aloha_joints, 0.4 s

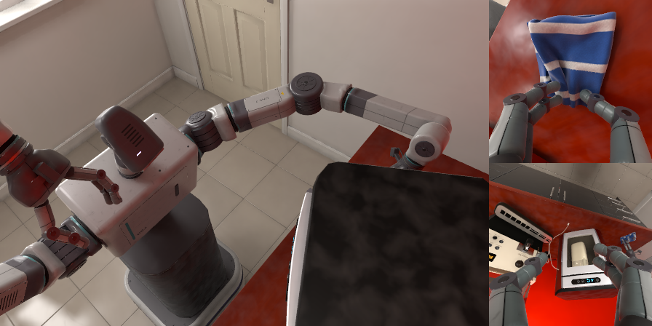R joints 167 46 -63 108 135 -115 -24, 340 -160 1362, 47 17 -87, -34 94 0, 69, tips 0 -44 146, 12 43 146, -12 43 147. L joints 126 58 -109 56 -70 103 46, 642 476 935, -16 -18 -97, 65 72 -24, 27, tips 0 23 144, 12 -23 146, -12 -19 145. Torso joints 127. Camera 763 -191 1868, -46 42 -78, 75 65 -9
[2.199, 1.010, -1.910, 0.981, -1.219, 1.794, 0.807, 0.21, 0.000, 0.023, 0.144, 0.012, -0.023, 0.146, -0.012, -0.019, 0.145, 2.918, 0.794, -1.107, 1.877, 2.359, -2.008, -0.427, 0.55, 0.000, -0.044, 0.146, 0.012, 0.043, 0.146, -0.012, 0.043, 0.147, 0.127]

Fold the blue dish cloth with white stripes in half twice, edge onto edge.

[2.165, 0.962, -1.908, 0.854, -1.181, 1.839, 0.736, 0.22, 0.000, 0.026, 0.146, 0.012, -0.025, 0.147, -0.012, -0.024, 0.147, 2.919, 0.794, -1.107, 1.877, 2.359, -2.008, -0.426, 0.55, 0.000, -0.044, 0.146, 0.012, 0.043, 0.146, -0.012, 0.043, 0.147, 0.127]
